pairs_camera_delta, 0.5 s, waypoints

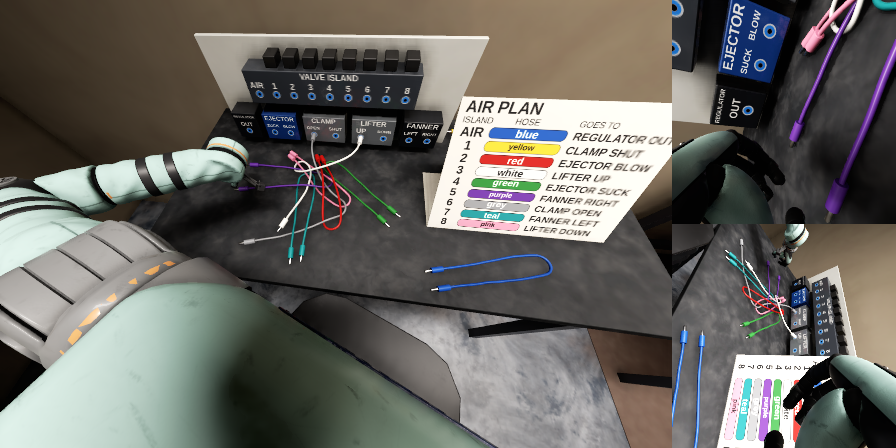R 408 44 236, 28 24 93, -72 -59 37, 13, tips 14 22 90, 14 58 91, 5 36 62. L -283 -131 642, -43 43 79, -3 87 -49, 14, tips 14 -21 91, 14 -58 91, 5 -36 62. Base. Head 30 56. Camera 537, -5 -49 -87

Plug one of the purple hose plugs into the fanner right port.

R: position x=+0 y=+0 z=+0 grip=-1 thumb thumb_x=+0 thumb_y=+0 thumb_z=+0 index index_x=+0 index_y=+0 index_z=+0 middle middle_x=+0 middle_y=+0 middle_z=+0 | L: position x=+4 y=+27 z=+49 rotation rx=-0.2 ry=-0.5 rz=-0.7 grip=+1 thumb thumb_x=+0 thumb_y=+0 thumb_z=-1 index index_x=+0 index_y=+0 index_z=+0 middle middle_x=+0 middle_y=+0 middle_z=-1 | base forward=+0 left=+0 turn_left=+0.0
